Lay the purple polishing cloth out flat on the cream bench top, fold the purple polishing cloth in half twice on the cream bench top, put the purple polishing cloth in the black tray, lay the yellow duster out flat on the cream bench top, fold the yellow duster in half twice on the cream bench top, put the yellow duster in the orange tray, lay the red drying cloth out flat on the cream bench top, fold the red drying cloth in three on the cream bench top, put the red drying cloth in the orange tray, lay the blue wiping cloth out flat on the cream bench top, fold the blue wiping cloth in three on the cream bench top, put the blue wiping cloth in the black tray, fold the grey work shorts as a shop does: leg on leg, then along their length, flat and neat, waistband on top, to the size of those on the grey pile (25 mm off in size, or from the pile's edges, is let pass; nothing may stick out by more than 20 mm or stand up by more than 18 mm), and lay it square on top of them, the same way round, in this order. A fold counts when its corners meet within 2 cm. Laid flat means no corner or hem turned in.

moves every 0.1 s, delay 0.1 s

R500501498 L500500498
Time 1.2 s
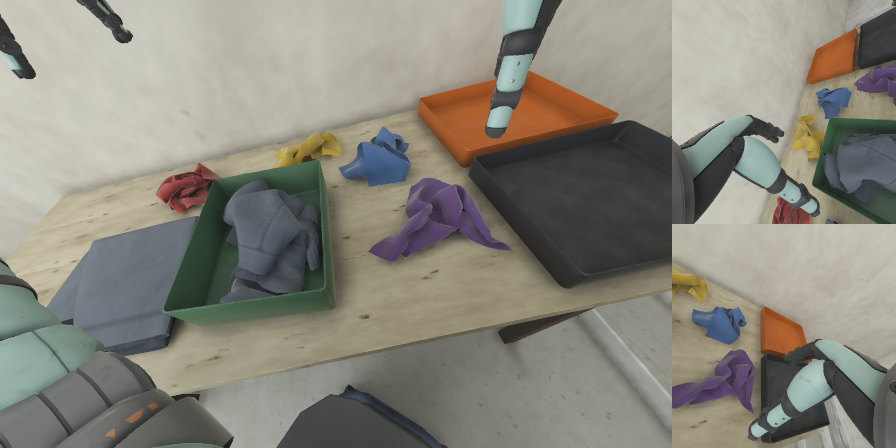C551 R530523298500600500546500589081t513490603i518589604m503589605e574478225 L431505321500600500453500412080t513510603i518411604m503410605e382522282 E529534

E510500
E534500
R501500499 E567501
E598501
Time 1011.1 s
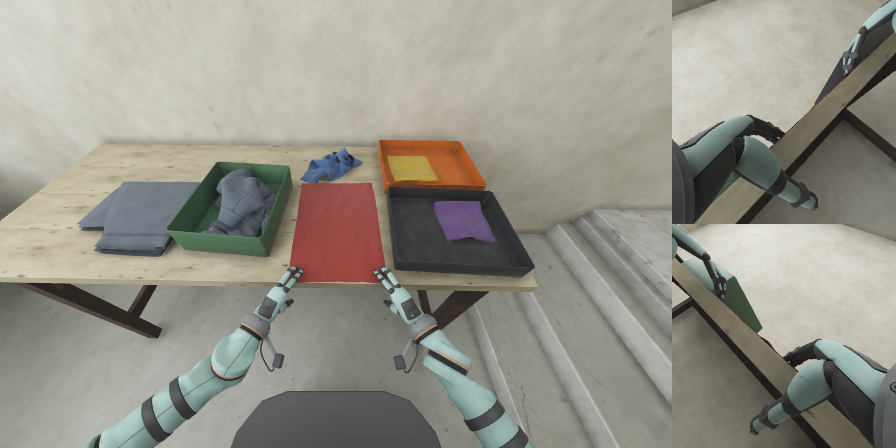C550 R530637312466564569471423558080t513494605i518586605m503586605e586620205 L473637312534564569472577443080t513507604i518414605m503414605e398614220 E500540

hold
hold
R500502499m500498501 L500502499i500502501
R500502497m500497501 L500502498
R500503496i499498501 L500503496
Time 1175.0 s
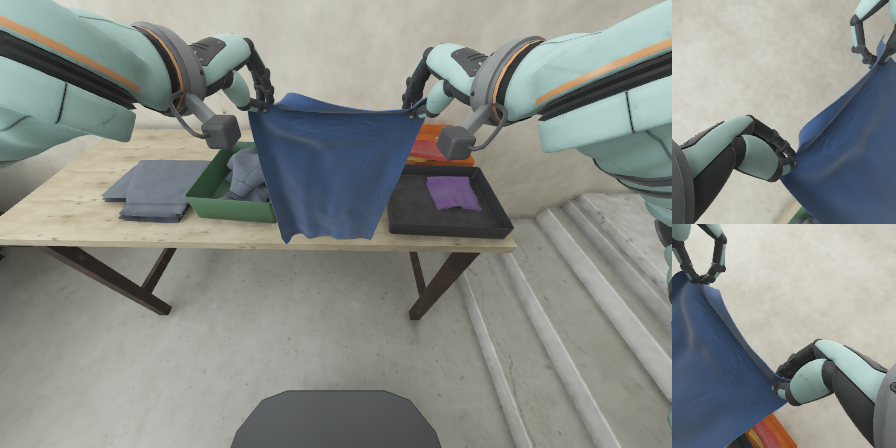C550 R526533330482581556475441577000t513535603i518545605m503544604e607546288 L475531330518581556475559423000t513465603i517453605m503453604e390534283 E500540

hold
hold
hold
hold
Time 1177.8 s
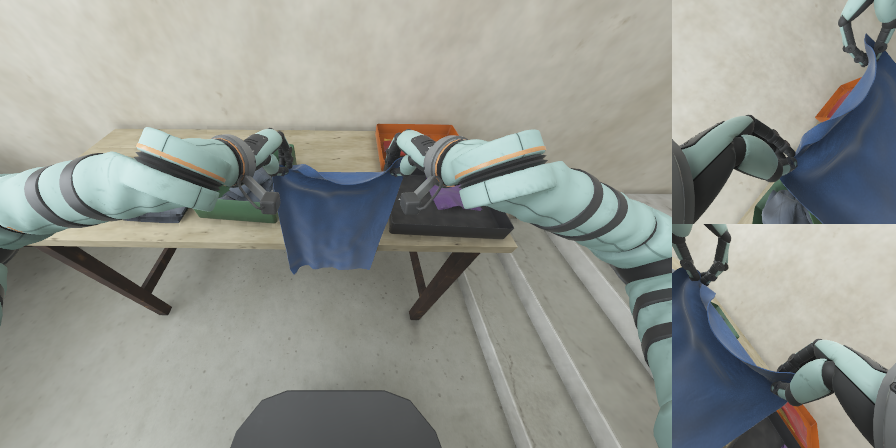C550 R526564337487589544473454585000t513535603i518545605m503544604e607563285 L476562336514588545474547416000t513465603i517453605m503453604e391550285 E500540

R500524514495501499500 L500523515494499502500
R500521517495500498500 L501520518495499502500
R499517521495501498500 L501518522495499502500
R499515524495501499500 L501516524495499501500
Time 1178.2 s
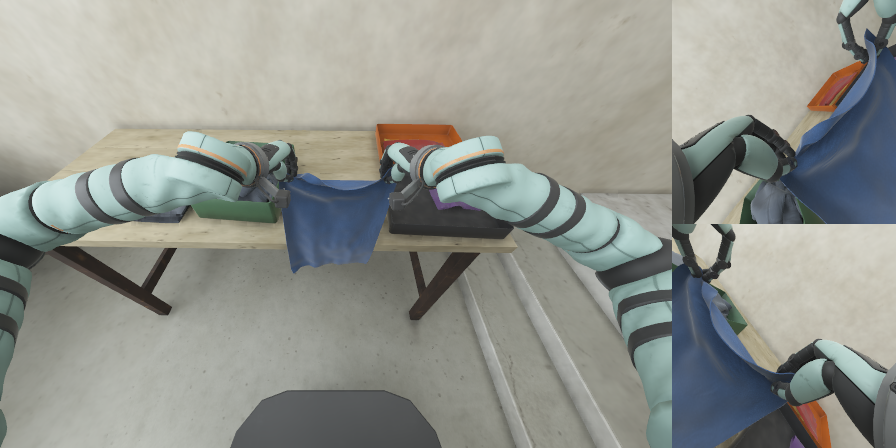C550 R526574344490593537473462588000t513535603i518545605m503544604e605567286 L476572344510592537474538411000t513465603i517453605m503453604e394555287 E500540

R500514524496501499500 L500514524496499501500
R501511519497501499500 L500511519497499501500
R501508512498501499500 L500508512498500501500
R500504505499500500500 L500504505
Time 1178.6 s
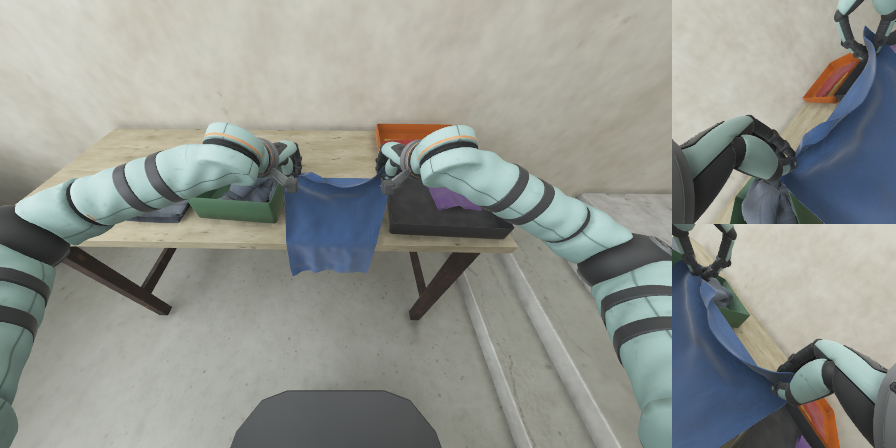C550 R526579354492595530473469591000t513535603i518545605m503544604e601568288 L477578353508595531474532409000t513465603i517453605m503453604e398557290 E500540

R500501501 L500501501
hold
hold
hold
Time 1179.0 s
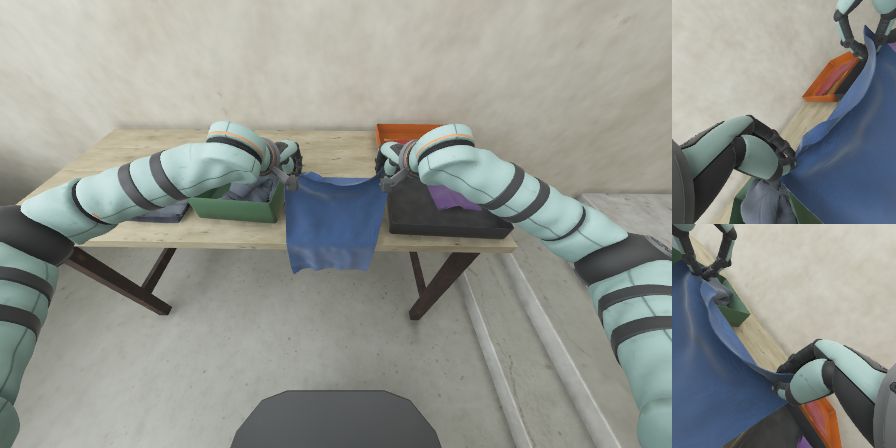C550 R526580355492595530473469591000t513535603i518545605m503544604e600569289 L476579355508595530474532409000t513465603i517453605m503453604e399558290 E500540

B503500500
B513500500
B527500500
L500504504499500500500 B539500500
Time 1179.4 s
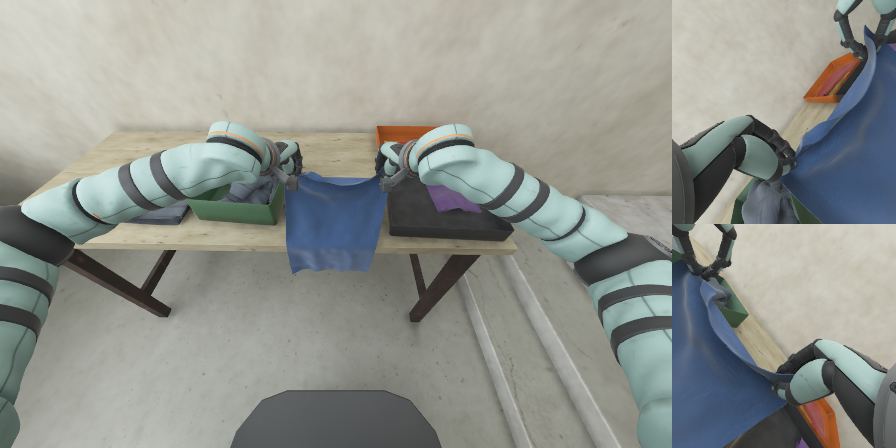C550 R526579356492595531473468591000t513535603i518545605m503544604e600569289 L477578355508595531474532409000t513465603i517453605m503453604e399558291 E500540

B546500500
B549500500
B546500500
B538500500
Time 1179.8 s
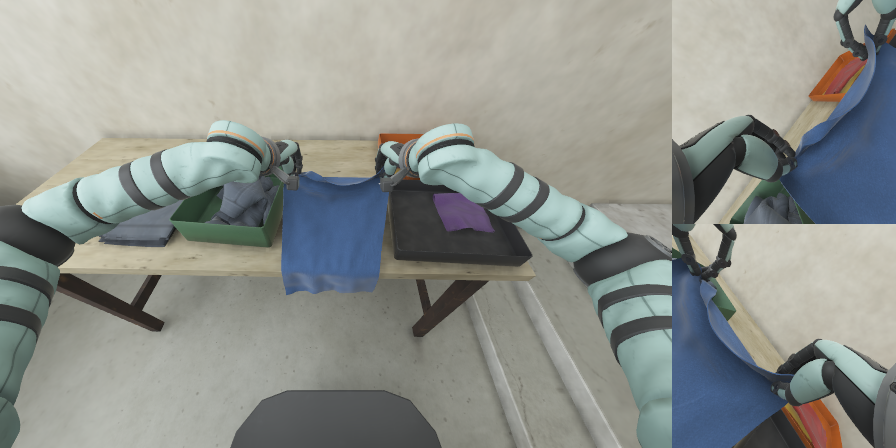C550 R526580355492595530473469591000t513535603i518545605m503544604e600569286 L477579355508595530474531409000t513465603i517453605m503453604e399558287 E500540

B526500500
B513500500
hold
hold
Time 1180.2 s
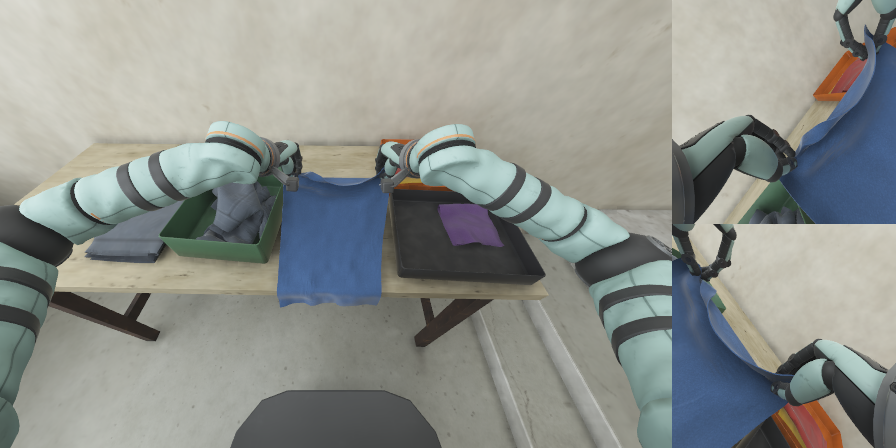C550 R526580354492595530473469591000t513535603i518545605m503544604e600568287 L477579354508595530474531409000t513465603i517453605m503453604e399557288 E500540

hold
hold
hold
hold
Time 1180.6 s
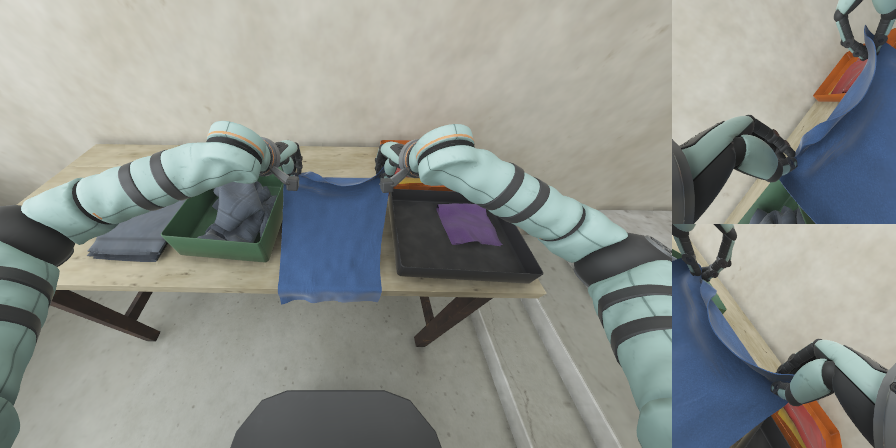C550 R526580355492595530473469591000t513535603i518545605m503544604e600569289 L477579355508595530474531409000t513465603i517453605m503453604e399558290 E500540

hold
R500500498 L500500498
hold
hold
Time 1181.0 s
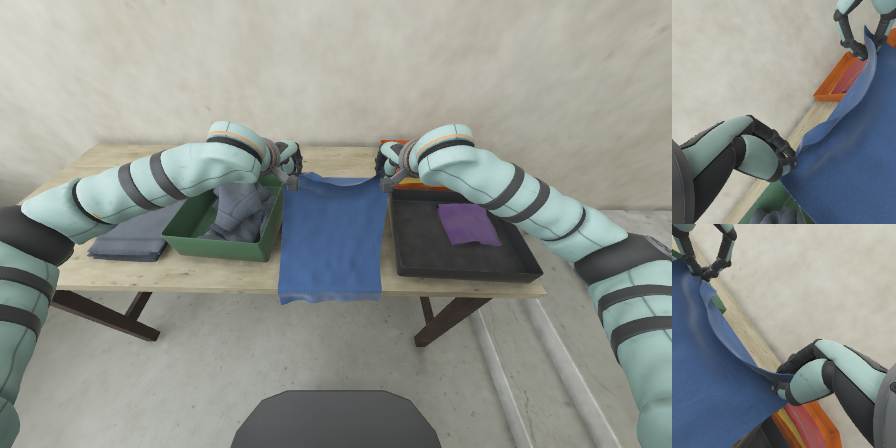C550 R526580355492595530473469591000t513535603i518545605m503544604e600569289 L477579355508595530474531409000t513465603i517453605m503453604e399558290 E500540

hold
hold
hold
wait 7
R500504500498502500500 L500504500498498500500
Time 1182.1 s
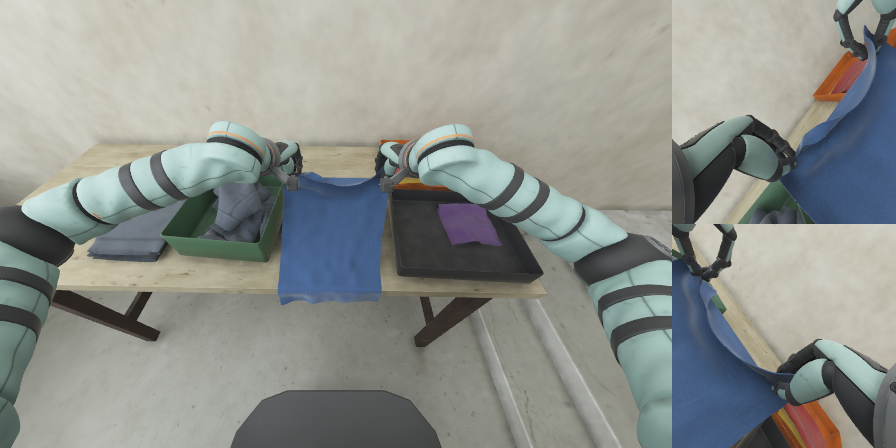C550 R526580355492595530473469591000t513535603i518545605m503544604e600569289 L477579355508595530474531409000t513465603i517453605m503453604e399558290 E500540

R501509501496503499500 L500509501496497501500
R501514502494505499500 L499514503494495501500
R501517503493507499500 L499518504493493501500
R500518504492507498500 L499520504492493502500
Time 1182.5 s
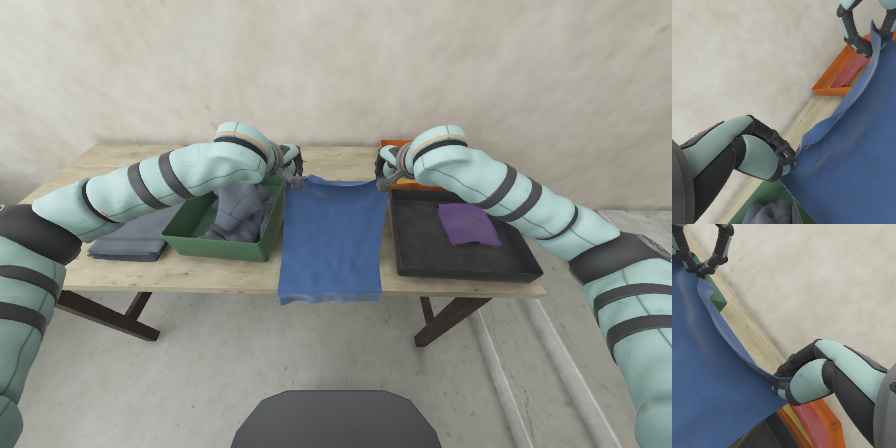C550 R526584355494597525478475594000t513535603i518545605m503544604e598569290 L476582355506597525478526406000t513465603i517453605m503453604e401558291 E500540

R500518505492507498500 L499520504492493502500
R500519505492507499500 L500520504492493502500
R501519504492507499500 L500519503492493502500
R501515503493506498500 L499515502494494501500
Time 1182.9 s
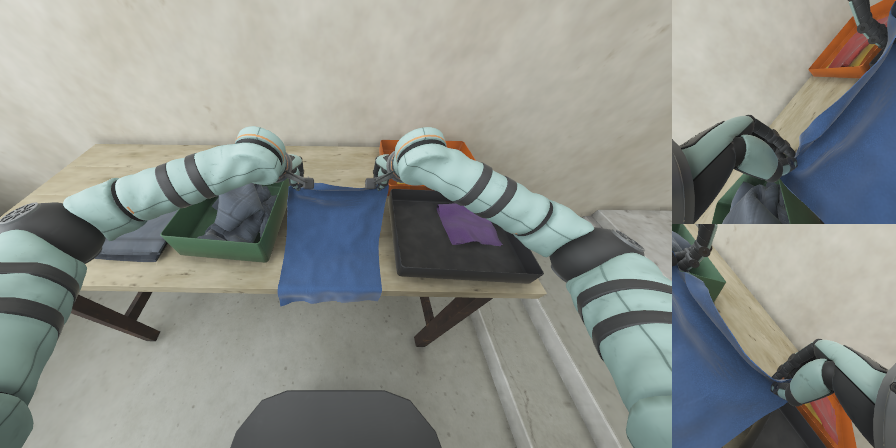C550 R526592357498599513488487598000t513535603i518545605m503544604e593570292 L476591357502599513488513402000t513465603i517453605m503453604e406560294 E500540

R500510502495504499500 L499510502496496501500
R500505500498502499500 L499505501498498501500
hold
hold
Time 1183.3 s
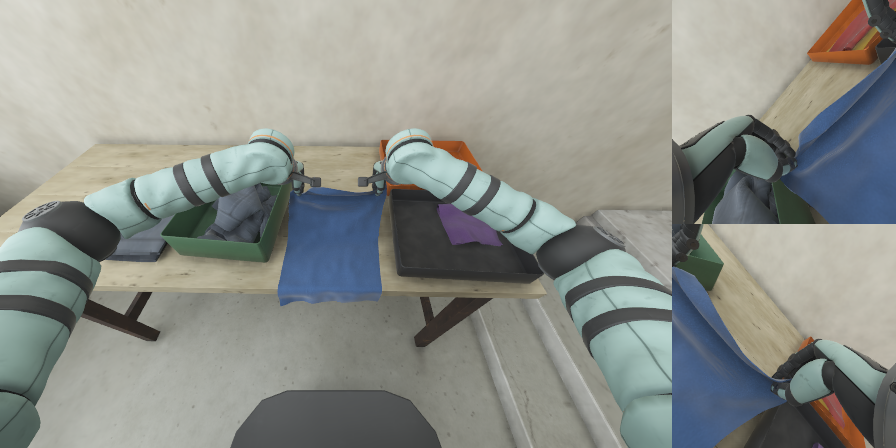C550 R527597358500600505494495600000t513535603i518545605m503544604e590571294 L476596358500600506495505400000t513465603i517453605m503452604e409561295 E500540

hold
B506500500
B517500500
B527500500
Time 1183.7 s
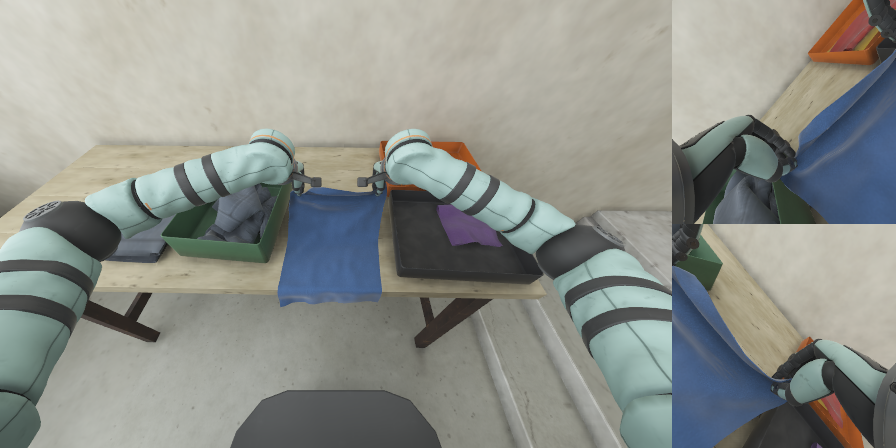C550 R527596359500600505494495600000t513535603i518545605m503544604e590571295 L476596359500600506495506400000t513465603i517453605m503452604e409561296 E500540

B530500500
B524500500
hold
hold
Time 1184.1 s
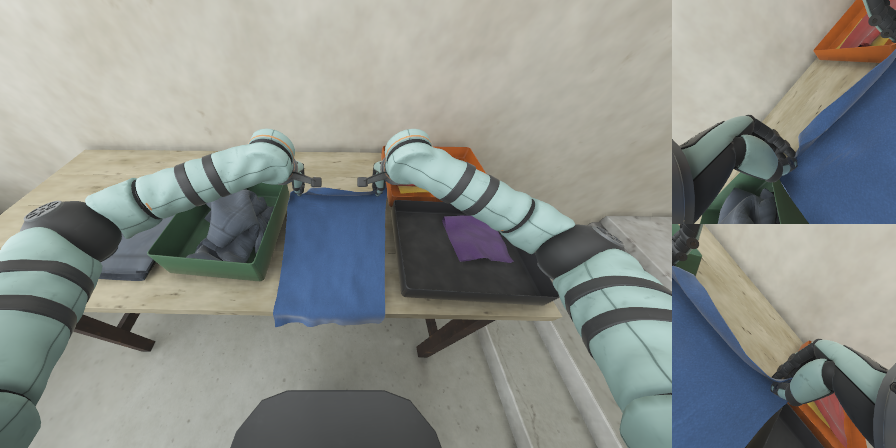C551 R527598358500600504494496600000t513535603i518545605m503544604e590570291 L476597358500600505495505400000t513465603i517453605m503452604e409561292 E500540

R500496492 L500496492 B500500500
hold
R500507506498501500500 L500506506498499500500
R501509508497502500500 L499508508497498500500
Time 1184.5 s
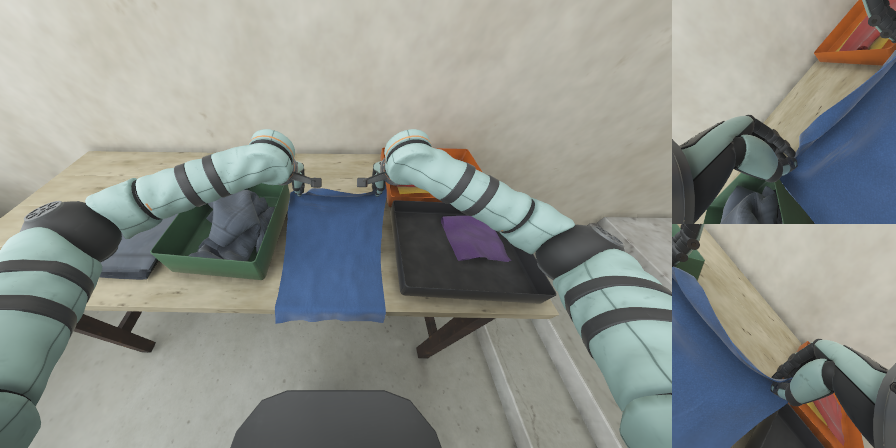C550 R526597359500600505494495600000t513535603i518545605m503544604e590571295 L476597359500600505495505400000t513465603i517453605m503452604e409561296 E500540

R501510507497503500500 L499509508497497500500
R500513508496504500500 L500511509496496500500
R501515510495504500500 L500514511495496500500
R501516512495504500500 L500516513495495500500
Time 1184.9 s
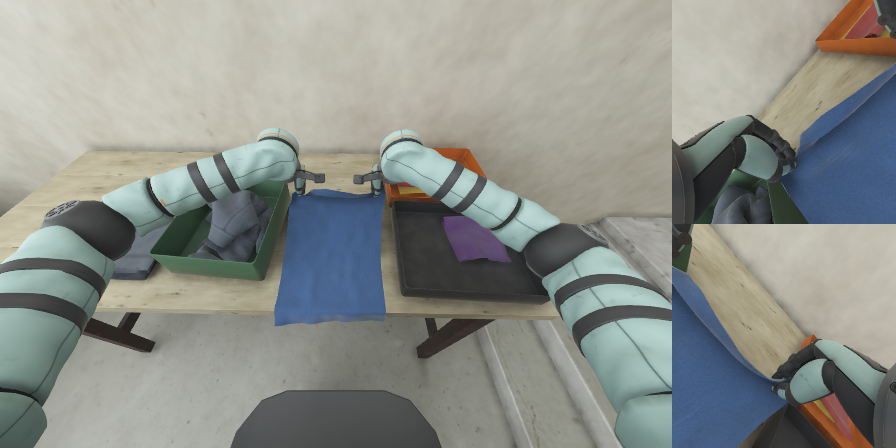C550 R526602362500600498500502600000t513535603i518545605m503544604e586572295 L476601363500600499500499400000t513465603i517453605m503452604e413562297 E500540

R501516512495505500500 L500516514495495500500
R501516512495505500500 L500515513495496499500
R501515512496504500500 L500514512496496499500
R501514512496503500500 L500514512496496500500
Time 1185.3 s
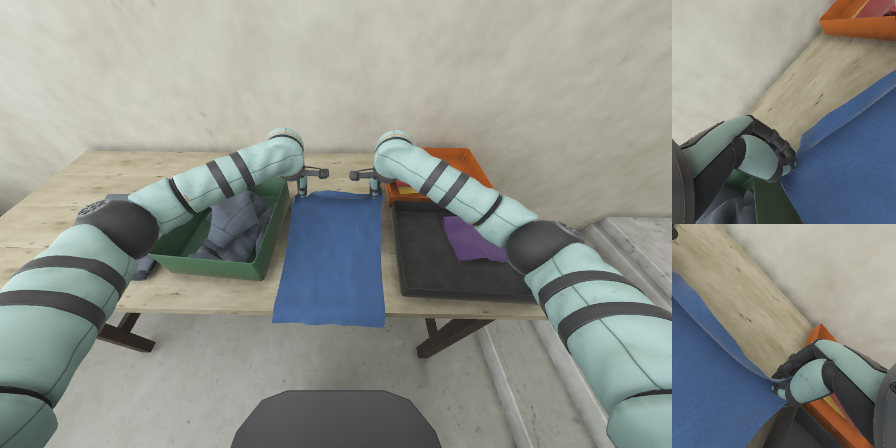C550 R527609368500599489507511599000t513535603i518545605m503544604e580572297 L476608368501599490507490401000t513465603i517453605m503452604e420564299 E500540

R501514514496503501500 L500513514495497500500
R500513515496503501500 L500512516496498500500
R500513515496502500500 L499513516496498500500
R500512515496502500500 L499513515496498499500
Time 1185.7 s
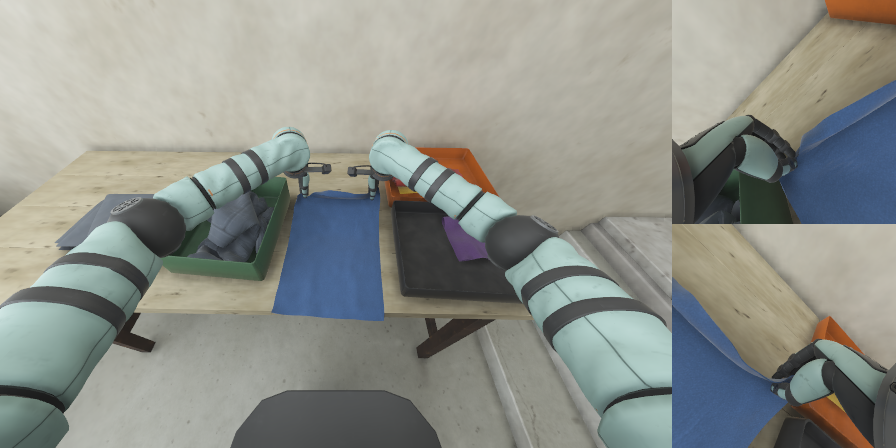C550 R526615374498598482511518598000t513535603i518545605m503544604e572572299 L476614375502598482511482402000t513465603i517453605m503452604e429565301 E500540

R500511513497502501500 L499511513497498499500
R501508509498501501500 L499508509498499500500
R501504504499500500500 L500504504
hold
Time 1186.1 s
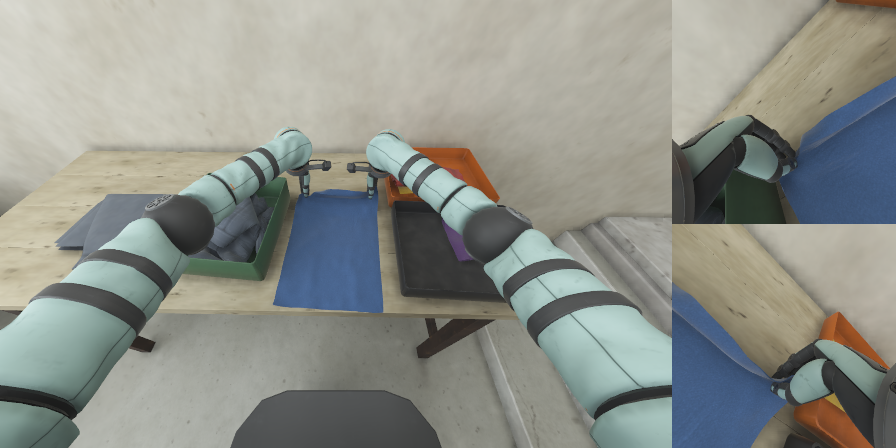C550 R527619379497597476513524596000t513535603i518545605m503544604e562569301 L476618380503597476513476404000t513465603i517453605m503452604e441564302 E500540

R500500499 L499500499
hold
hold
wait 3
R500502501 L500503499
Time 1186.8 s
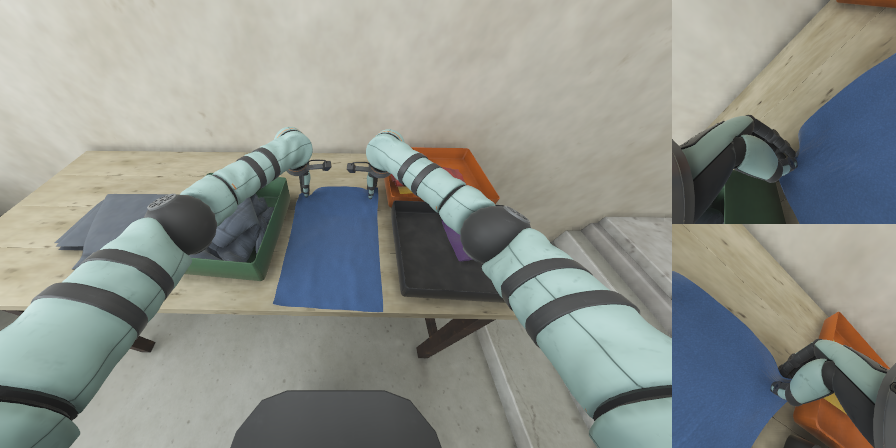C550 R527619379497597476513524596000t513535603i518545605m503544604e561569301 L476618380503597477513477404000t513465603i517453605m503452604e442564302 E500540

R500505504501499499500 L500506499501501500500
R500505504502498499500 L500506499
R499505504 L500506499501501500500
R500505504501499500500 L500506499502502501500
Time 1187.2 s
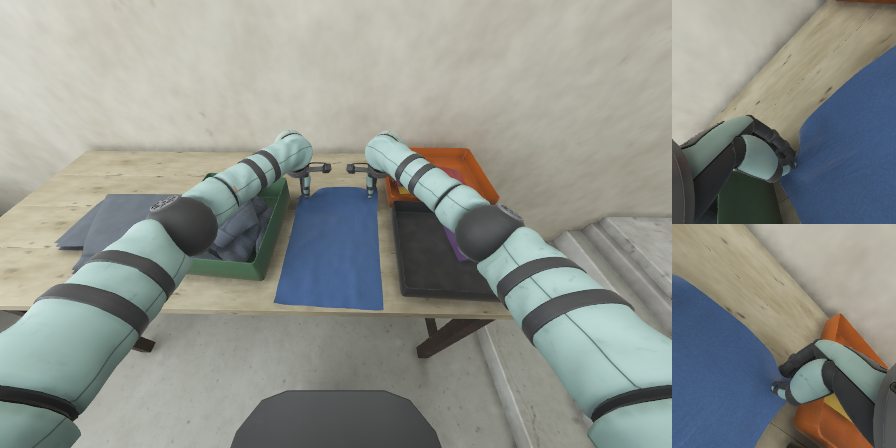C550 R527621381498597478511522597000t513535603i518545605m503544604e559568301 L476620381503597478512478403000t513465603i517453605m503452604e442565302 E500540

R500505504501499499500 L500505499
R500503501501499499500 L500503498
hold
hold
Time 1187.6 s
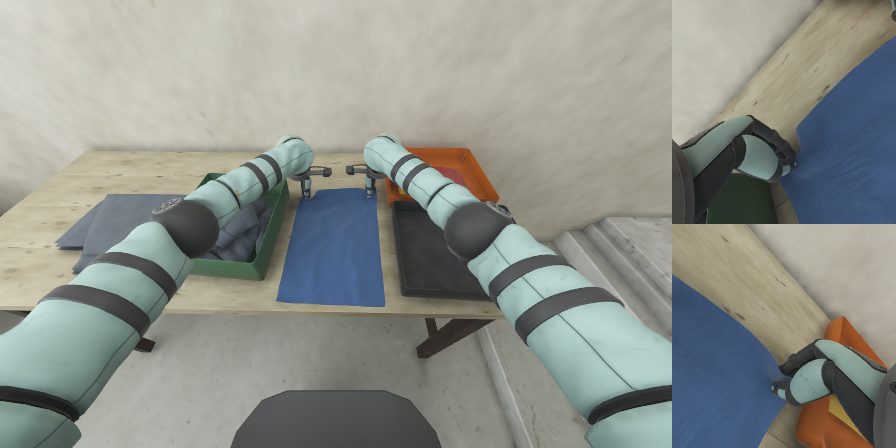C550 R526623383499598478510522597000t513535603i518545605m503544604e554567302 L477622381502598479511479403000t513465603i517453605m503452604e442566301 E500540

R501500499
hold
hold
hold
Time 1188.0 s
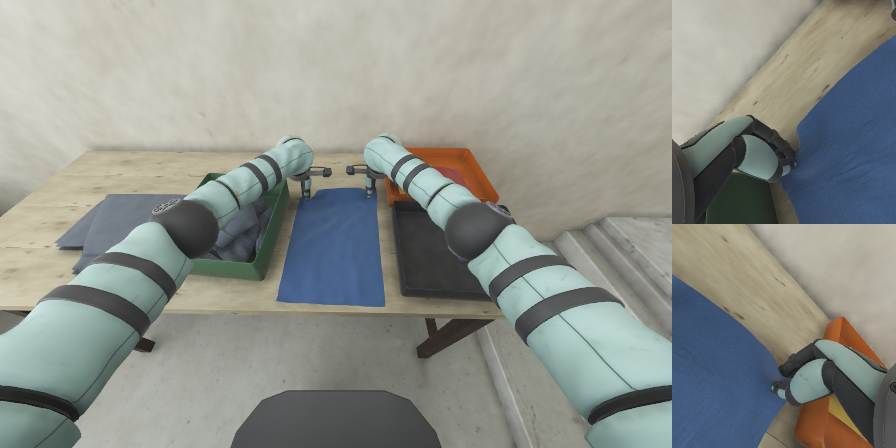C550 R526623383499598479510521597000t513535603i518545605m503544604e554567302 L476622381502598479511479403000t513465603i517453605m503452604e442566301 E500540

R500500499t501505498i499495498m500500499 L500500500t501495498i500504498m500501500
R499500500500500501500t500497500i500503500m500506501 L500500501t500503500i500498499m500496500
Rt500488501i500510500m500512501 L500500501500501500500t500512501i500491500m500491501
R499500499t500486502i500512501m500512501 L501500501t500514502i500489501m500491501
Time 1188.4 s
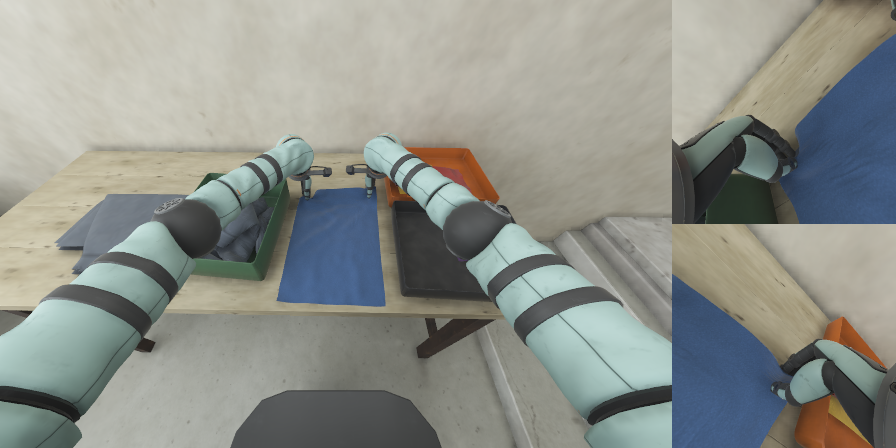C550 R526623384498598479510521597000t513535603i518546605m503546604e553566302 L476622381502598479511479403001t513466603i518453604m503451604e443566302 E500540

R500500499501500500500
hold
Rt500498500 L500500498i500499500
R500500498
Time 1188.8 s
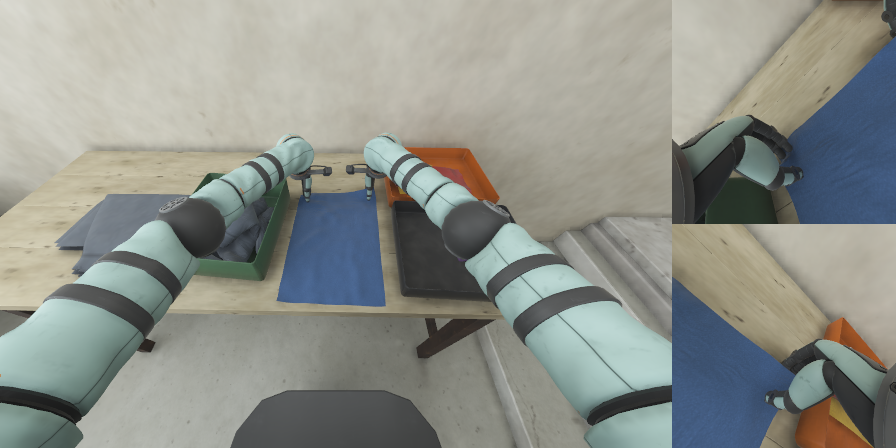C550 R526623384498598479510521597023t513521605i518557606m503557605e553566302 L477622382502598479510479403024t513479605i518442605m503443605e445565302 E500540

hold
R500499498 L500499498501500499500
R500496499501499500500 L500496499
R500493501502499500500 L499493501502501500500
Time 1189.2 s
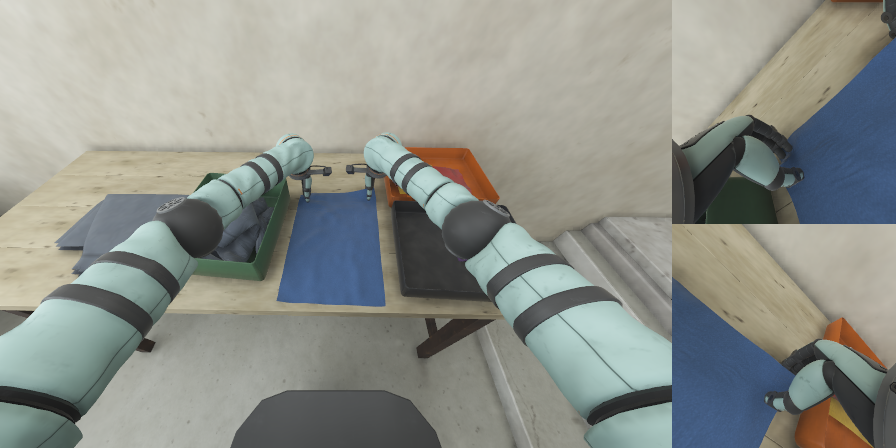C550 R526622384498598479510521597024t513521605i518558606m503558605e553566302 L477622382502598480510480403024t513479605i518442605m503442605e444566302 E500540

R501491503503499500500 L499490502504502500500
R501488503504498500500 L500487502505502500500
R500486502505497499500 L500487501505502500500
R500486500505497499500 L499487500505503500500
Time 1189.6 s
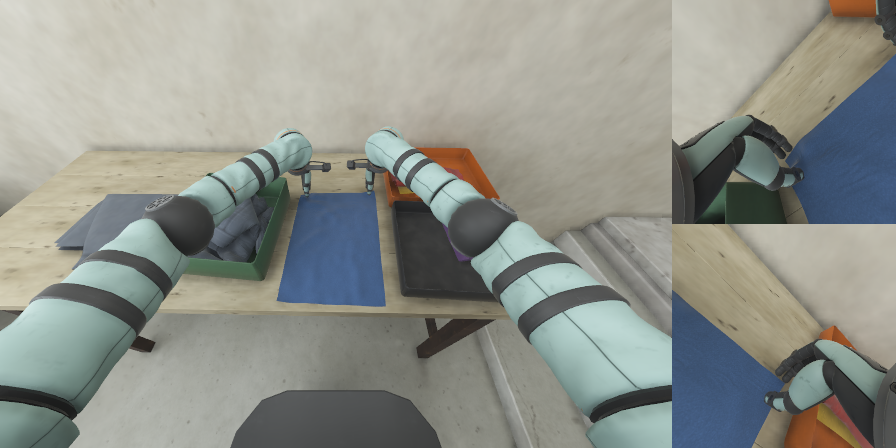C550 R526618386499599484507516599024t513521605i518558606m503558605e555566302 L477617384502599486507486401024t513479605i518442605m503442605e441565302 E500540

R500486497506496500500 L500487497506504500500
R500487496507495500500 L500487495507504500500
R500489495505496500500 L500490495505504500500
R500493496503498500500 L499493496504503500500
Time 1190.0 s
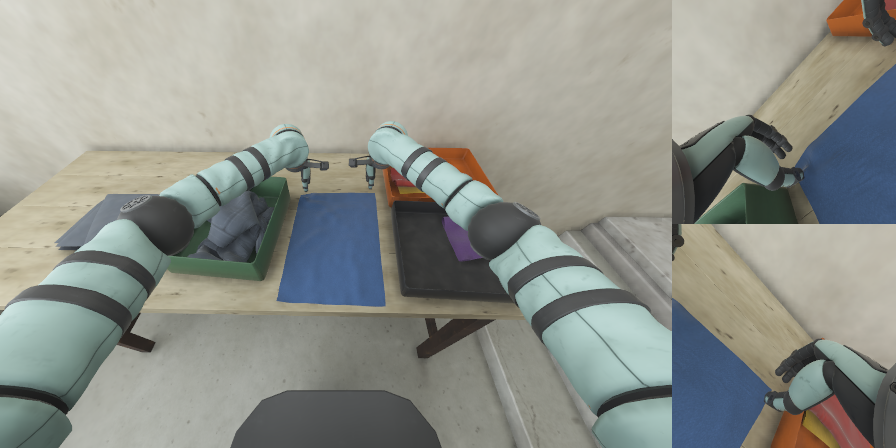C550 R526612386500600494501506600024t513521605i518558606m503558605e563567302 L477611383501600495502495400024t513479605i518442605m503442605e433564301 E500540

R501497498502499500500 L500497497502501500500
R500500498
hold
L500500499
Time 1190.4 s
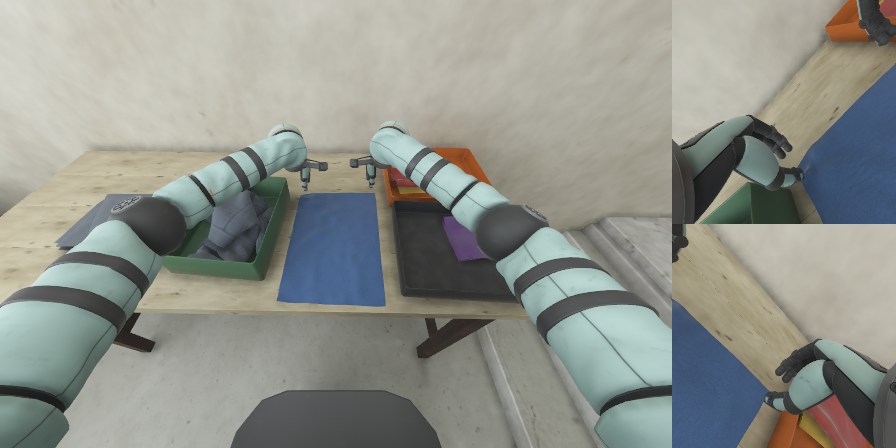C550 R526610386500600496499504600024t513521605i518558606m503558605e567568301 L477610383500600497500497400024t513479605i518442605m503442605e430564301 E500540

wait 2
L499504499501500502500t500495500i500503500m500504500
L498508500501500505500t500494500i500505500m500505500
L496513500501500508500t500494500i500505500m500505500
L495516500502500509500t500498500i500501500m500501500
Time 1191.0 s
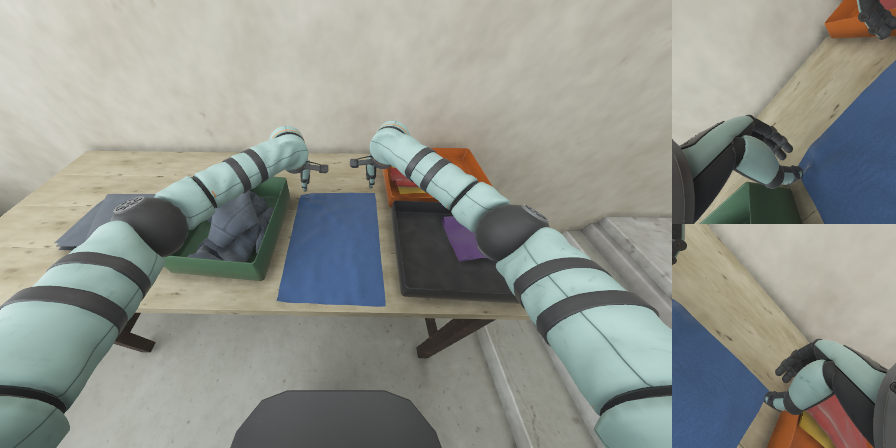C550 R526610386500600496499504600024t513521605i518558606m503558605e567568301 L476611383497600498500498400018t513476605i518445605m503445605e431565301 E500540

L496517500502500508500t500494498i500503499m500502499
L497515500501500506500t499499500i500502500m500502500e509501501
L498512499t500497499i500502500m500502500
L499509499501500501500t500493498i500504499m500502499
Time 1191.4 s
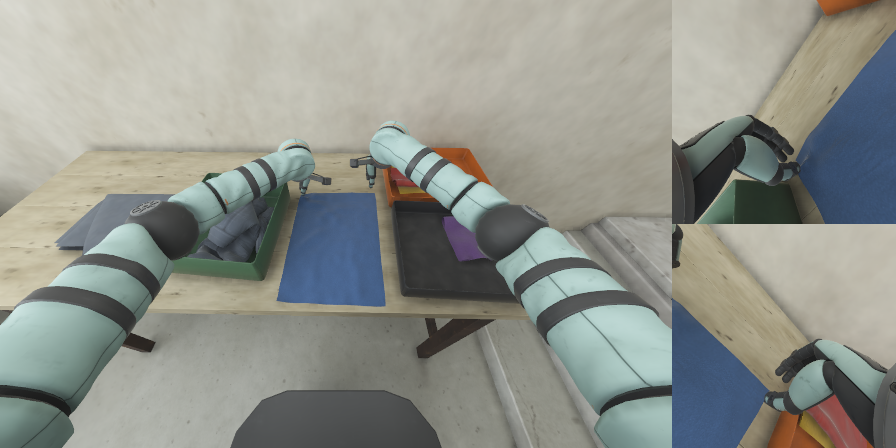C550 R526610385500600496499504600024t513521605i518558606m503558605e567568301 L474618383485599500500500400010t513471604i518448605m503448605e434566301 E500540

L499507498t500501500i500501500m501500500
L498507498
L498508498m500499501
L499509498i500499500
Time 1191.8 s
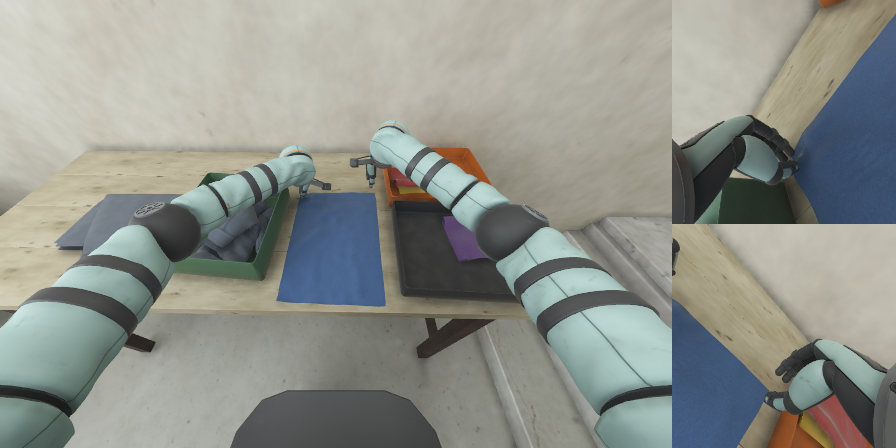C550 R526610385500600496499504600024t513521605i518558606m503558605e567568301 L473622383484599501500501400008t513470604i518450605m504449605e435568301 E500540

L499507499
L499504499
L499502499
hold
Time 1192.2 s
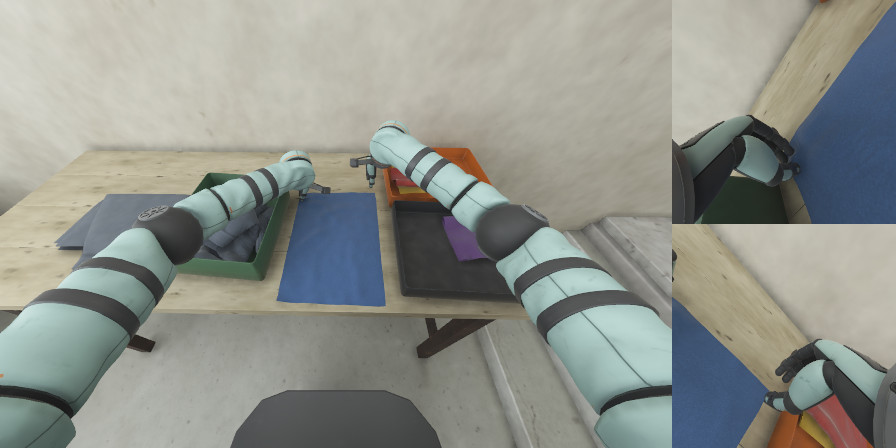C550 R526610385500600496499504600024t513521605i518558606m503558605e567568301 L473625383484599500500500400010t513472604i518449605m503449606e435569300 E500540

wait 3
L500501499
L500502499
L500502499
L500502498
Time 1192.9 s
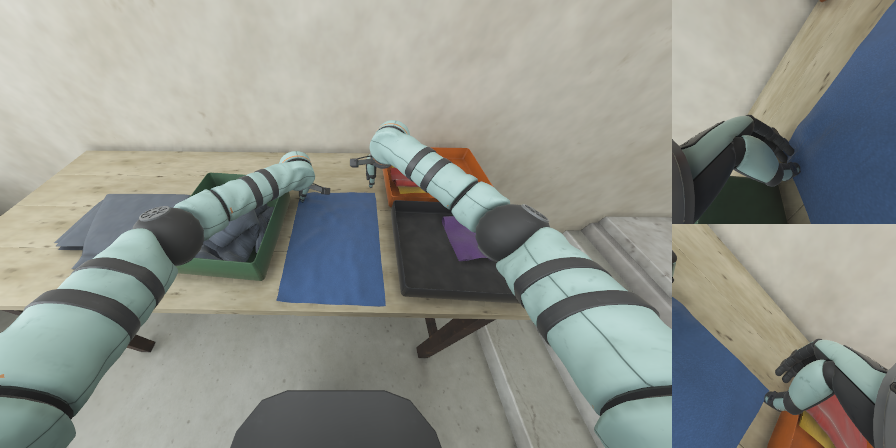C550 R526610385500600496499504600024t513521605i518558606m503558605e567568301 L473625383484599500500501400010t513472604i518449605m503449606e435569300 E500540

L500502498
L499502499
hold
L500502499
Li500500501
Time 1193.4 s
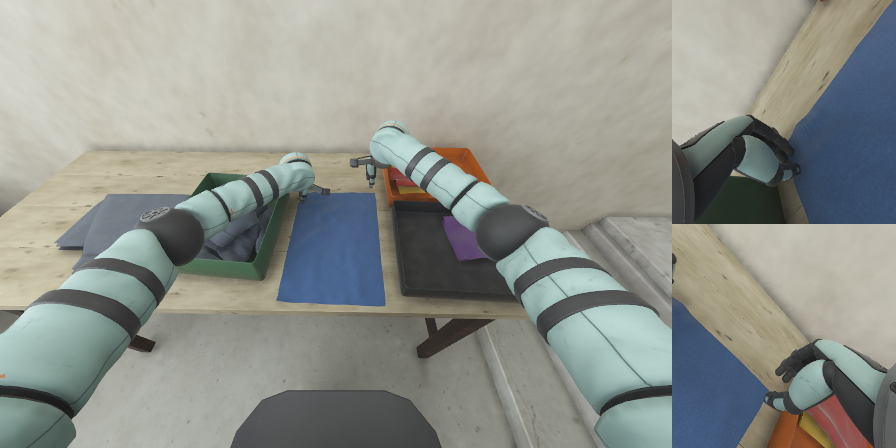C550 R526610386500600496499504600024t513521605i518558606m503558605e567568301 L473626383484599501500501400010t513472604i518449605m503449606e435570300 E500540

hold
R500500499
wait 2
L499497498i501499500
L499492498i501498500
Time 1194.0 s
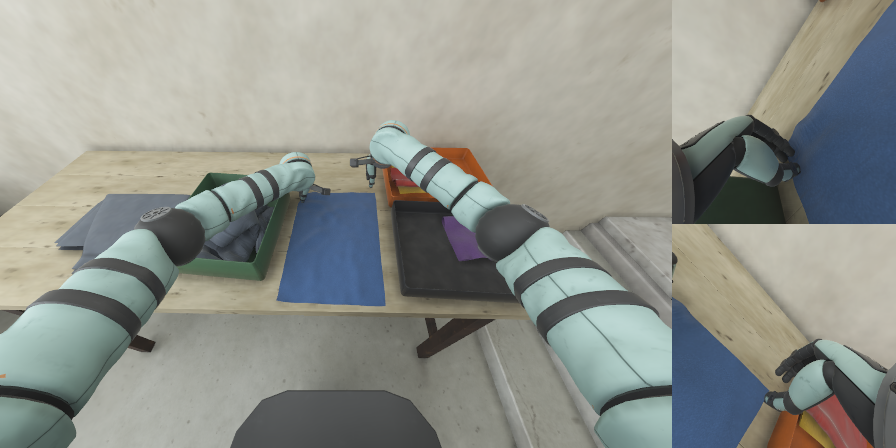C550 R526610386500600496499504600024t513521605i518558606m503558605e567568301 L473625384484599501500501400010t513472604i517450606m503449606e435570300 E500540

L500493499i500499500
L500497499
hold
Li500501500
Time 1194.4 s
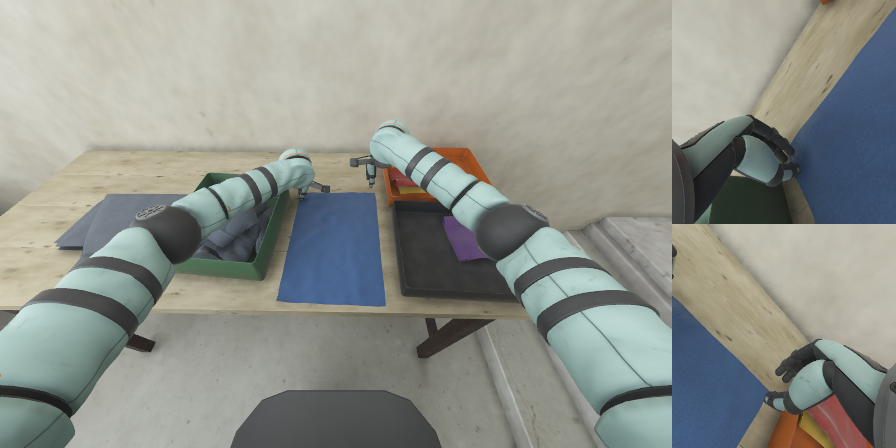C550 R526610385500600496499504600024t513521605i518558606m503558605e567568301 L473623383484599501500501400011t513472604i518448606m503449606e434569300 E500540

R500500498t500498500i500502500m500502500 L500499498t500503501i500498500m500497500
R500500491502499501500t500492500i500508500m500508500 L501493493501501497500t500509501i500492500m500492500
R501500484504497501500t500490500i500510500m500510500e523506494 L502486487502503494500t500514500i500486500m500487500
R501499481505497500500m500507500 L502482485502503493500t500514500i500486500m500487500
